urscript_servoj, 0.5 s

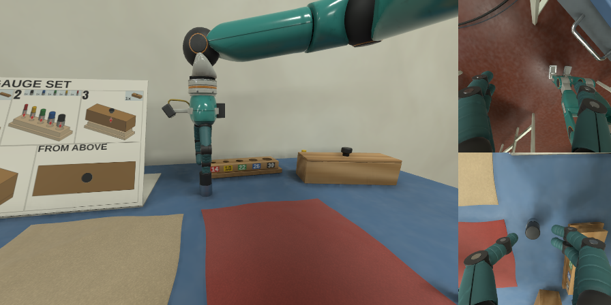R joints 90 77 -77 100 96 -81 77, 485 -310 937, 1 0 -100, 82 -57 0, 54, tips 0 -36 145, 12 35 146, -12 35 146. L joints 15 97 -7 134 -89 81 -43, 301 364 917, 0 0 -100, 0 -100 0, 126, tips 0 75 145, 12 -74 147, -12 -74 147. Torso joints 464. Base. Head -46 14. Camera 172 -67 1062, 67 -70 -25, -72 -70 0
servoj([1.5670, 1.3458, -1.3509, 1.7451, 1.6805, -1.4104, 1.3428]) # right
rq_move(146) # right
set_thumb([0.000, -0.036, 0.145]) # right
set_index([0.012, 0.035, 0.146]) # right
set_middle([-0.012, 0.035, 0.146]) # right
servoj([0.2630, 1.6976, -0.1195, 2.3304, -1.5496, 1.4204, -0.7446]) # left
rq_move(0) # left
set_thumb([0.000, 0.075, 0.145]) # left
set_index([0.012, -0.074, 0.147]) # left
set_middle([-0.012, -0.074, 0.147]) # left
set_torso([0.464])
set_base([0.000, 0.000, 0.0000])
set_head([-0.8011, 0.2510])

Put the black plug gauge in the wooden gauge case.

servoj([1.5261, 1.3284, -1.3616, 1.7416, 1.6473, -1.3679, 1.3483]) # right
set_base([0.000, 0.000, -0.0002])
